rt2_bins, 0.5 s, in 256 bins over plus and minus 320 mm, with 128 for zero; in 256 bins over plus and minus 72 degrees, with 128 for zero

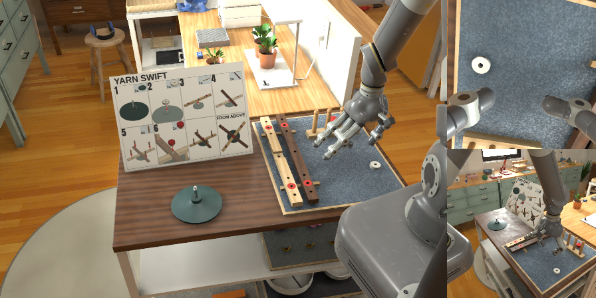R 494 -166 115, -1 1 -100, 6 100 1, 51, tips 0 -42 168, 30 125 157, 0 33 160, -30 125 157. Base. Camera -243 525 885, 73 -26 -64, -37 -93 -4

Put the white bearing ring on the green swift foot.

0 124 102 110 128 128 126 179 128 129 126 128 128 128 128 128 128 128 128 128 128 128 128
